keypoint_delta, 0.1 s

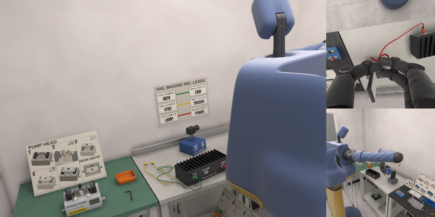R 461 621 1553, -3 98 18, -99 0 -16, 0, tips 0 -7 159, 15 6 160, -15 6 160. Base. Camera 860, -3 29 96, 99 11 0

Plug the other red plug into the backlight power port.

R508484504506499506506500509t500509494i500492495m500494497 B500500500
